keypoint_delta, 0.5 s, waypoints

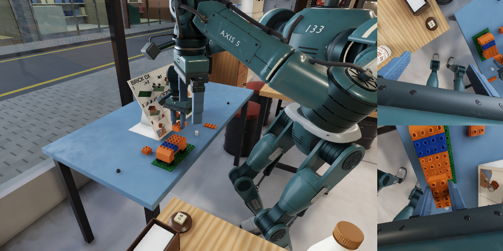R -40 446 776, 1 100 0, -86 1 50, 31. L 3 216 461, 0 100 0, -26 0 97, 110. Base. Camera 575, 0 50 86, 100 0 0

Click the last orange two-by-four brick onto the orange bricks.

R494527487474500515526500484 L500500500 B500500500
